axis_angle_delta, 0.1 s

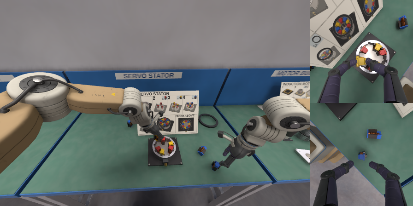R 326 -327 121, 8 9 -99, 74 -67 -1, 37, tips 0 -27 146, 0 27 146. L 458 -26 136, 29 -30 -91, -75 -67 -1, 17, tips 0 17 145, 0 -17 146. Base. Head -1 37. Camera 106 -5 613, 80 -2 -60, -2 -100 0

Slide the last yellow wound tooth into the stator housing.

right position: 0.0 0.0 0.0; gripper: 3.8; thumb: 0.0 0.0 0.0; index: 0.0 0.1 0.0
left position: 0.6 -1.2 -1.4; rotation: -0.63 -0.69 -0.35 0.6; gripper: 0.2; thumb: 0.0 -3.0 -1.7; index: 0.0 4.3 -2.9
base: 0.0 0.0 0.0
